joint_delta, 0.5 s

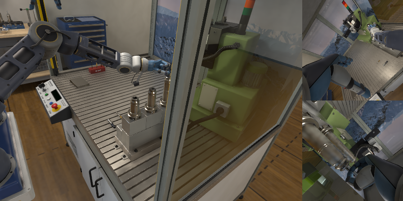R joints -43 64 -50 75 -94 26 62, 935 -81 400, 43 -90 -11, 90 43 0, 0, tips 15 32 91, 16 46 92, 5 38 54, -9 36 48. L joints 3 -17 -20 103 10 59 -27, 528 259 638, 0 0 -100, -100 0 0, 81, tips 13 10 103, 18 -89 104, 3 -89 105, -11 -90 102. Torso joints 730. Camera 352 -660 755, 54 65 -54, 80 -60 7

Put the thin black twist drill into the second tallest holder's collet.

R499511501502492504518501t500503499i501495497r500500500
